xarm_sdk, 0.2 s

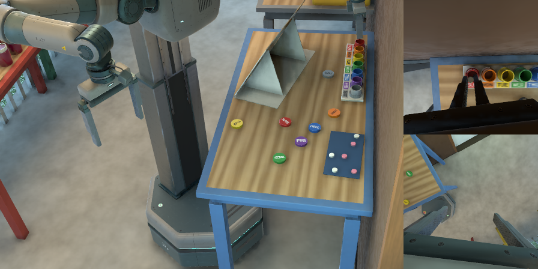R 410 -531 459, 0 0 -100, 0 -100 0, 128. L 317 713 80, 9 8 -99, 65 -76 0, 16. Base. Camera 1394 -998 1356, -59 44 -67, 67 73 -11
right.set_servo_cartesian([410.0, -530.9, 459.2, -180.0, 0.1, 0.0])
right.set_gripper_position(850)
left.set_servo_cartesian([317.4, 713.4, 79.6, -179.9, -6.8, 40.7])
left.set_gripper_position(108)
base.move(0.0, 0.0, 0.0)

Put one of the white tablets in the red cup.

right.set_servo_cartesian([409.9, -530.8, 459.3, -179.9, 0.1, 0.0])
left.set_servo_cartesian([318.6, 711.8, 79.7, -179.9, -6.9, 40.7])
left.set_gripper_position(1)
base.move(0.0, 0.1, 0.0)
